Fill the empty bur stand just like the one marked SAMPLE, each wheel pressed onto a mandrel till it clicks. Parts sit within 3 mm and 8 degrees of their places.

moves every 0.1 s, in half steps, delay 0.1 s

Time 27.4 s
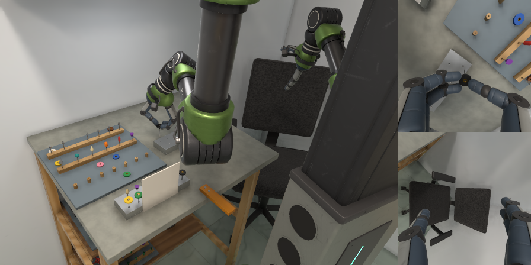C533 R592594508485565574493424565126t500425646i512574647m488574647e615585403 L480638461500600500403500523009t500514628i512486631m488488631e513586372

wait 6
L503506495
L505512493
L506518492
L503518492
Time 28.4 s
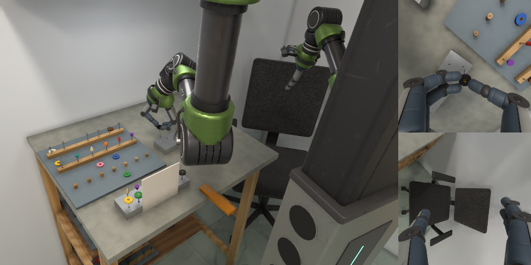C533 R592594508485565574493424565126t500425646i512574647m488574647e615585403 L481640460500600500403500523009t500514628i512486631m488488631e513587371

L502516494
L501516496
L501514498
L501514498
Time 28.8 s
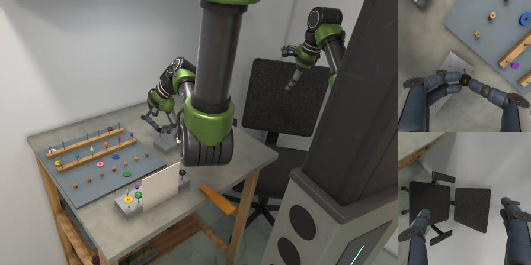C533 R592594508485565574493424565126t500425646i512574647m488574647e615585403 L481642460500600500403500523009t500514628i512486631m488488631e513587371

hold
hold
hold
hold
hold
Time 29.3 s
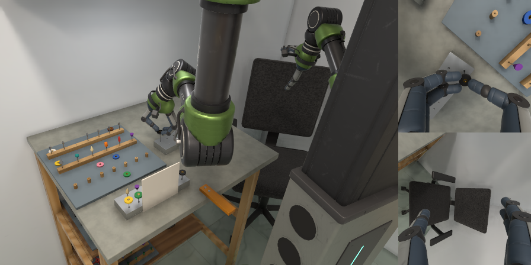C533 R592594508485565574493424565126t500425646i512574647m488574647e615585403 L481644460500600500403500523009t500514628i512486631m488489631e513587371

L499506497
L499512497t500492496i500507496m500505497
L499518497t500497499i500503499m500502499
L501518498t500501500i500499500m500499500
L501514498t500502500i500498500m500498500
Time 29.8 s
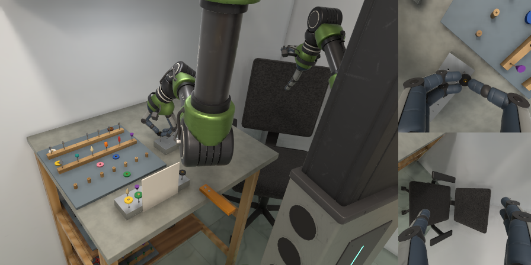C533 R592594508485565574493424565126t500425646i512574647m488574647e615585403 L481646460500600500403500523010t500514628i512486631m488488631e513587371

Lt500504500i500496500m500496500
Lt500504500i500496500m500496500
Lt500504500m500497500
Lt500501500i500498500m500496500
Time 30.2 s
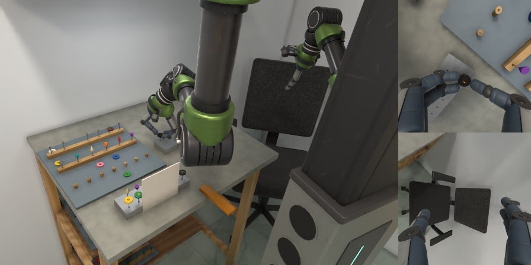C533 R592594508485565574493424565126t500425646i512574647m488574647e615585403 L481647460500600500403500523018t500519628i512482631m488484631e513587371

Lt500500501
L501494498t500500501
L501484498
L490474493
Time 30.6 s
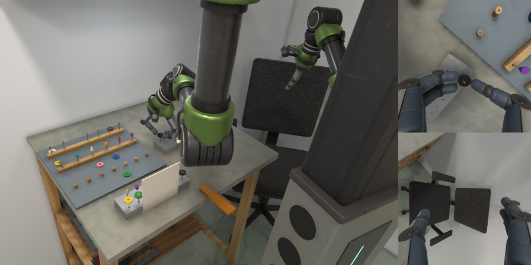C533 R592594508485565574493424565126t500425646i512574647m488574647e615585403 L481646460500600500403500523020t500519629i512481631m488482631e513587371

L474464482
L448466466
L420476450
L398486437
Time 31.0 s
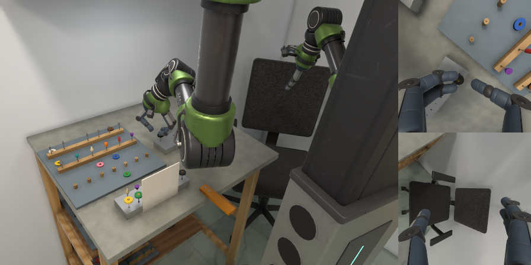C533 R592594508484565574493424565126t500425646i512574647m488574647e615585403 L475641456500600500403500523020t500519629i512481631m488481631e513587368

L386490429
L382492425
L380492427
L380492424
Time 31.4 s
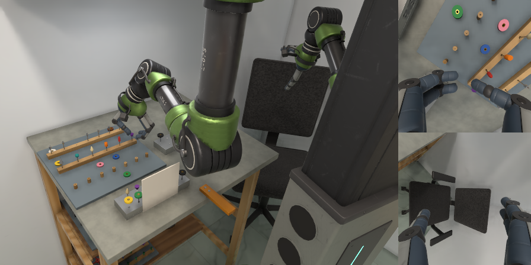C533 R592594508485565574493424565126t500425646i512574647m488574647e615585403 L456640445501600500403501523020t500519629i512481631m488481631e515586366

L380492424
L380492424
L382492425
L380492427
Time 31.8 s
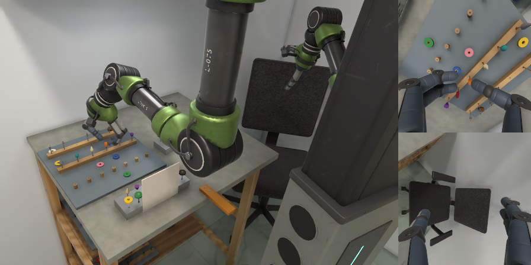C533 R592594508484565574493424565126t500425646i512574647m488574647e615585403 L437639433501600500403501523020t500519629i512481631m488481631e514587368

L383494426
L390496431
L404502438
L428508453
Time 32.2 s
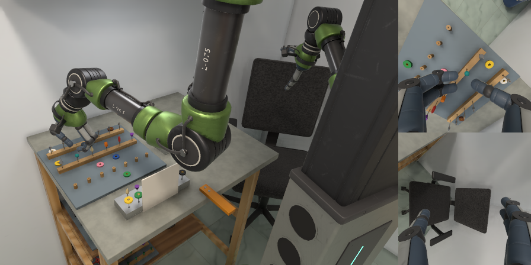C533 R592594508485565574493424565126t500425646i512574647m488574647e615585403 L418639422501600500403501523020t500519629i512481631m488481631e508586373

L457518470
L481518485
L496512495
hold
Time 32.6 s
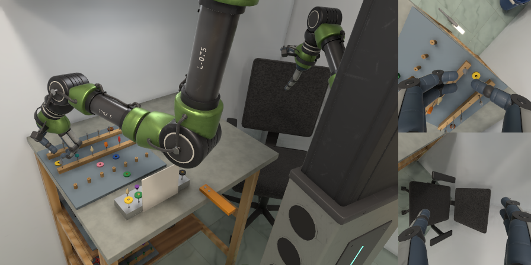C533 R592594508485565574493424565126t500425646i512574647m488574647e615585403 L413642419501600500403501523020t500519629i512481631m488481631e506586374

hold
hold
hold
L502510501
L502520501501500503500
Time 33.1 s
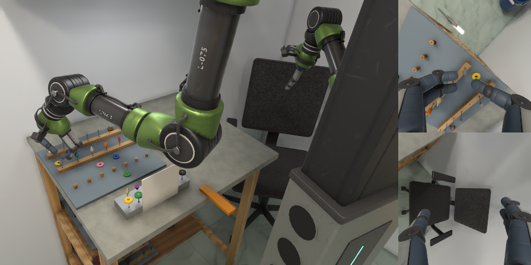C533 R592594508485565574493424565126t500425646i512574647m488574647e615585403 L413642419500600500403500523020t500519629i512481631m488481631e506586374

L503532502
L502536501
L502532501
L502524501
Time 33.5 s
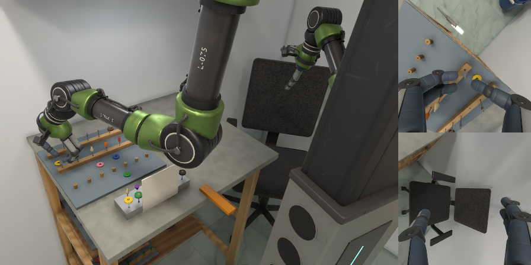C533 R592594508485565574493424565126t500425646i512574647m488574647e615585403 L413647419499600500403499523020t500519629i512481631m488481631e506586374

hold
L501506498
hold
hold
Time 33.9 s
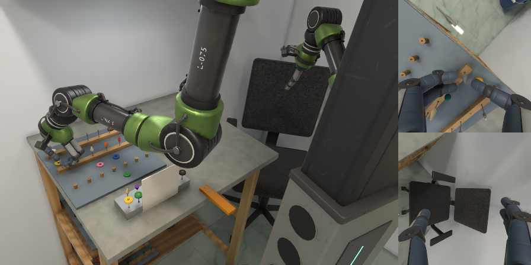C533 R592594508485565574493424565126t500425646i512574647m488574647e615585403 L413649419499600500403499523020t500519629i512481631m488481631e506586374

hold
Lt500495501i500506500m500505500
hold
Lt500495500i500506499m500505500
Lt500494500i500506500m500505500
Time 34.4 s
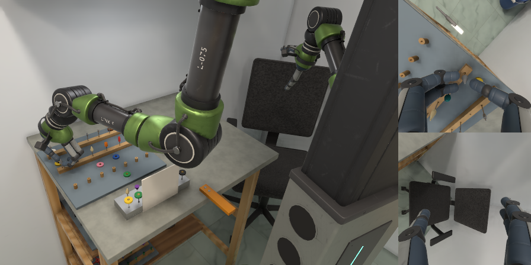C533 R592594508485565574493424565126t500425646i512574647m488574647e615585403 L413649419499600500403499523012t500515630i512486631m488485631e506586374

Lt500494500i500506500m500505500
Lt500495500i500505500m500505500
Lt500500499i500500499m500505499
Lm500505500
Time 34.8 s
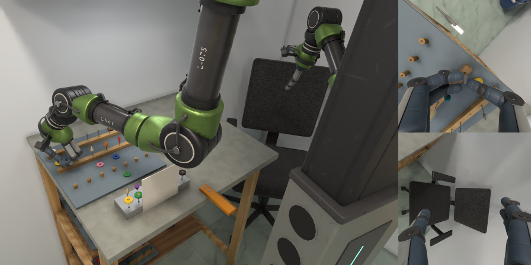C533 R592594508485565574493424565126t500425646i512574647m488574647e615585403 L413649419499600500403499523002t500510630i512490632m488491631e506586374

Lt500497498i500503498m500500499
Lt500496499m500500499
hold
hold
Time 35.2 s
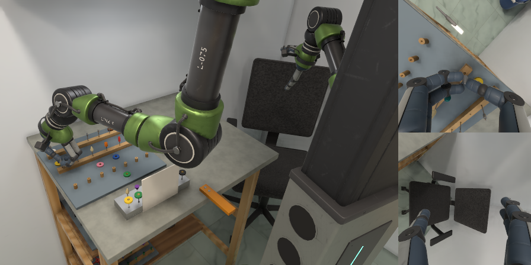C533 R592594508485565574493424565126t500425646i512574647m488574647e615585403 L413649419499600500403499523001t500509630i512490631m488493630e506586374

hold
L503488499
L503476499
L506452502
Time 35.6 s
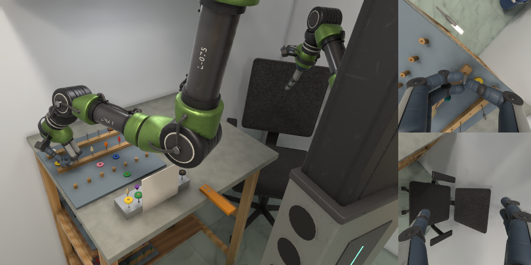C533 R592594508485565574493424565126t500425646i512574647m488574647e615585403 L413649419499600500403499523001t500509630i512490631m488493630e506586374

L514434505500502500500
L541428518500510500500
L574438534500522500500
L603462547500530500500
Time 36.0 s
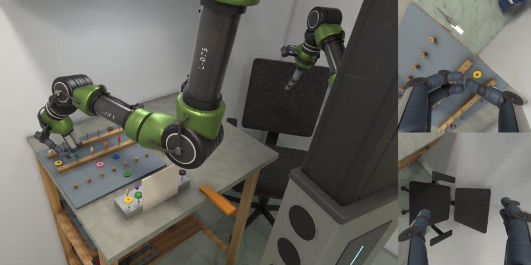C533 R592594508485565574493424565126t500425646i512574647m488574647e615585403 L416639421499600500403499525000t500509630i512490631m488493630e509586372

L619480556500536500500
L627496559501536498500
L629502560501538498500
L629504560501538498500
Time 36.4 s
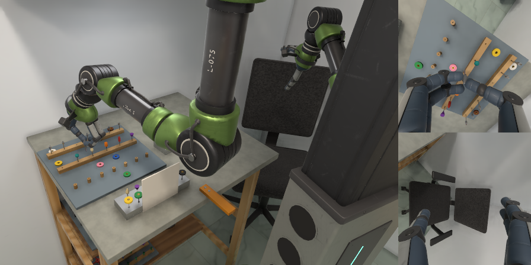C533 R592594508485565574493424565126t500425646i512574647m488574647e615585403 L435636430499600500410499543000t500509630i512490631m488493630e518586366

L629504560501538498500
L629504560501538498500
L628504562501536498500
L629506563501536498500
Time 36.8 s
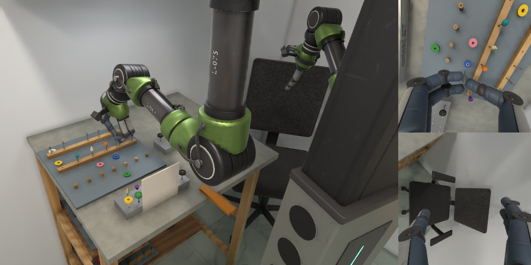C533 R592594508485565574493424565126t500425646i512574647m488574647e615585403 L455636440499600500421499561000t500509630i512490631m488493630e520586359

L629506563501536498500
L629506560501538498500
L626504561501536498500
L612508553501534498500
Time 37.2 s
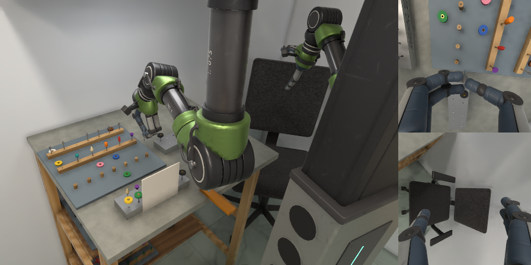C533 R592594508485565574493424565126t500425646i512574647m488574647e615585403 L476637450499600500435499576000t500509630i512490631m488493630e518585356

L595514546501528498500
L564522530
L537524516501510498500
L515518506
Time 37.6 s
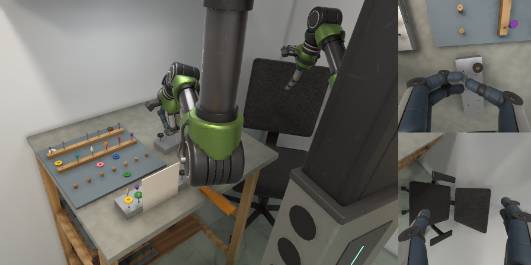C533 R592594508485565574493424565126t500425646i512574647m488574647e615585403 L490640457499600500446499584000t500509630i512490631m488493630e515586357

hold
L501502498501500498500
hold
hold
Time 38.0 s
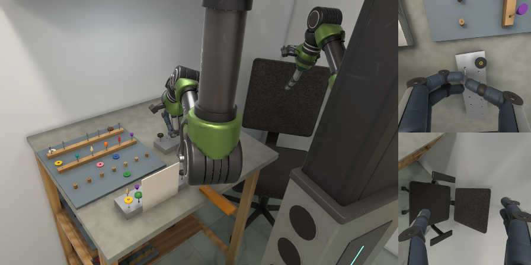C533 R592594508485565574493424565126t500425646i512574647m488574647e615585403 L491642457499600501447499585000t500509630i512490631m488493630e515586357

hold
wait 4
L500508500
L500516500
L500522500
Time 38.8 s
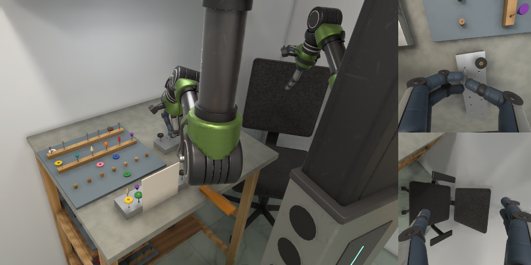C533 R592594508485565574493424565126t500425646i512574647m488574647e615585403 L491643458500600501447499585000t500509630i512490631m488493630e515586357

L501522498
L501518498
L501516498
hold
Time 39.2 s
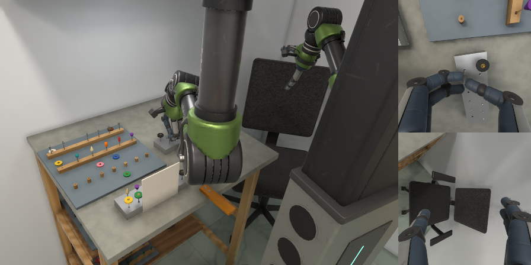C533 R592594508485565574493424565126t500425646i512574647m488574647e615585403 L491646458500600501447499585000t500509630i512490631m488493630e515586357

hold
hold
L501500498
hold
hold
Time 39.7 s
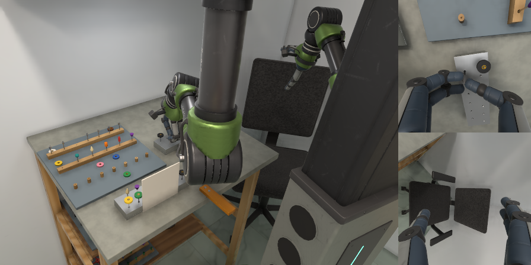C533 R592594508485565574493424565126t500425646i512574647m488574647e615585403 L491647458500600501447499585000t500509630i512490631m488493630e515586357

hold
L501506498t500497498i500505498
L501512498t500496497m500502499
L501518498t500499499i500502499m500501499
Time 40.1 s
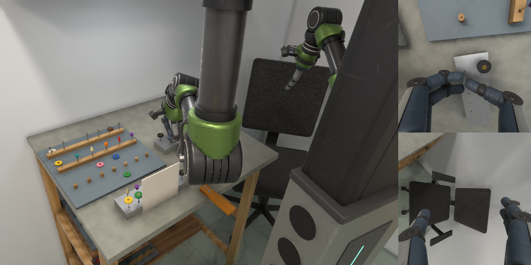C533 R592594508485565574493424565126t500425646i512574647m488574647e615585403 L491648458500600501447499585000t500508629i512490631m488493629e515586357

L501520498t500501500i500499500m500499500
Lt500503501i500497500m500497501
L501508498t500504501i500496500m500495501
Lt500505500i500495500m500494500
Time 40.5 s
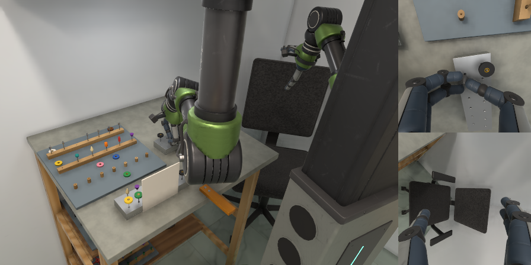C533 R592594508485565574493424565126t500425646i512574647m488574647e615585403 L491650458500600501447499585004t500511630i512487631m488491630e515586358

Lt500509500i500493500m500491501
Li500495500m500492501
hold
Li500499499
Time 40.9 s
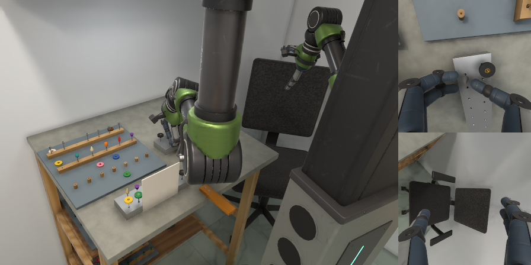C533 R592594508485565574493424565126t500425646i512574647m488574647e615585403 L491650458500600501447499585020t500520630i512481631m488483631e515586358

L499498497i500500499
L499490497
L498478499
L491460496500498500500
L476446493500494500500
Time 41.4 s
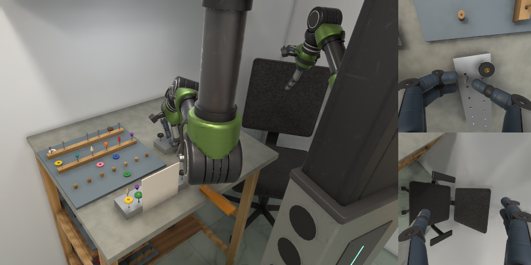C533 R592594508485565574493424565126t500425646i512574647m488574647e615585403 L491649457500600501447499585021t500520630i512481630m488482631e515586357

L442450482500484500500
L409462473500474500500
L385476466500466500500
L374484464500462500500
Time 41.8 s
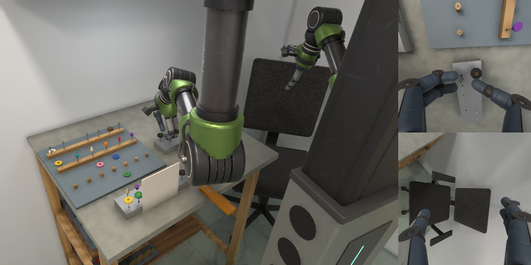C533 R592594508484565574493424565126t500425646i512574647m488574647e615585403 L481641455500600501440499580021t500520630i512481630m488482631e517586358

L368486462499460502500
L368488462499460502500
L369490460499460502500
L373490463499462502500
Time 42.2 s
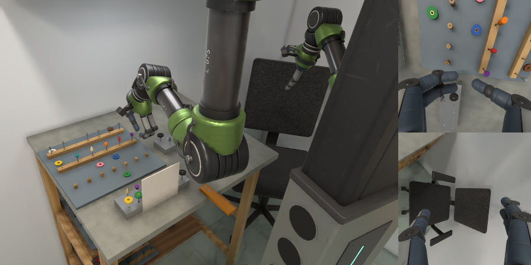C533 R592594508485565574493424565126t500425646i512574647m488574647e615585403 L461639449500600501424500565021t500520630i512481630m488482631e517586364

L387496466499466502500
L406504471499472502500
L438514481499482502500
L466520489
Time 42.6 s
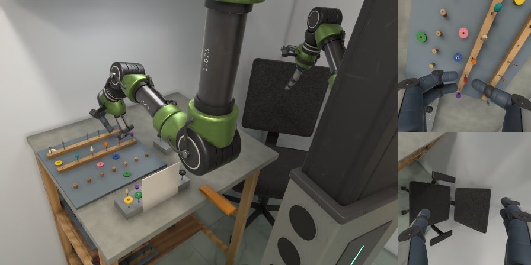C533 R592594508485565574493424565126t500425646i512574647m488574647e615585403 L443639444500600500413500550021t500520630i512481630m488482631e513587370

L487514494499496502500
L498508496
hold
hold
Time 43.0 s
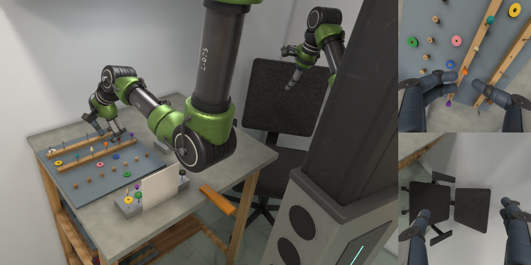C533 R592594508485565574493424565126t500425646i512574647m488574647e615585403 L440641443500600500412500547021t500520630i512481630m488482631e512587370

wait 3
L501500498
hold
hold
L501510498
L501520498
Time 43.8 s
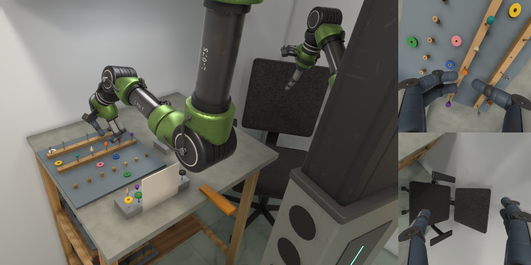C533 R592594508485565574493424565126t500425646i512574647m488574647e615585403 L440642444500600500412500547021t500520630i512481630m488482631e512587370

L501532498
L501536498
L501532498
L501524498
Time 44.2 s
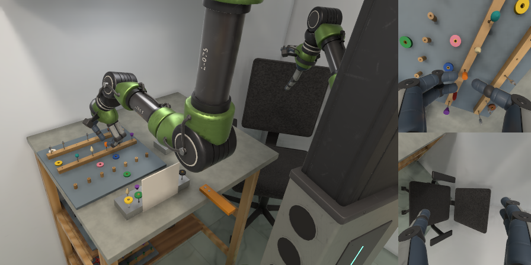C533 R592594508485565574493424565126t500425646i512574647m488574647e615585403 L440647444500600500412500547021t500520630i512481630m488482631e512587370

hold
hold
hold
Lt500495500i500504500m500504500
Li500505500m500505500
